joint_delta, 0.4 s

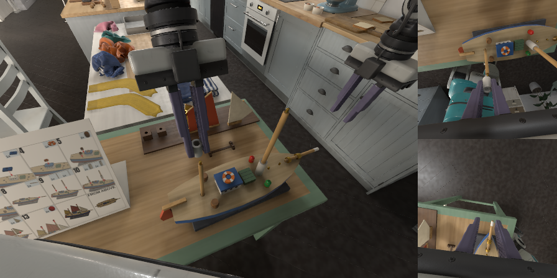R joints 111 38 -115 68 -70 85 -96, 572 -304 239, 1 1 -100, -85 -52 -1, 36. L joints 121 32 -105 104 140 -83 95, 327 64 318, -36 -20 -91, 50 -87 0, 18. Torso joints 408. Base. Head 9 51. Camera 145 12 571, 62 10 -77, 16 -99 0

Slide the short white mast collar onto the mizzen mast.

R500500500500500500500500 L488502494522487530516495
